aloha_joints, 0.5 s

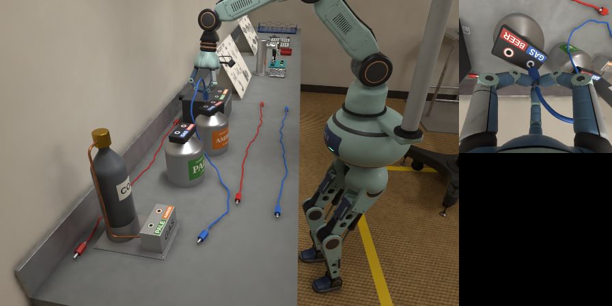R joints 10 34 76 15 61 -73, 603 -55 1074, 11 19 -98, 55 81 22, 13, tips 0 -15 131, 12 8 132, -12 8 132. Torso joints 316. Base. Camera 687 1077 1516, -13 -84 -53, -99 15 1
[0.179, 0.599, 1.334, 0.256, 1.064, -1.268, 0.09, 0.000, -0.015, 0.131, 0.012, 0.008, 0.132, -0.012, 0.008, 0.132, 0.316, 0.000, 0.000, 0.000]

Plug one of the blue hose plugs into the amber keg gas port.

[0.171, 0.575, 1.404, 0.249, 0.973, -1.278, 0.00, 0.000, -0.008, 0.127, -0.002, 0.001, 0.120, 0.002, 0.001, 0.121, 0.316, 0.000, 0.000, 0.000]
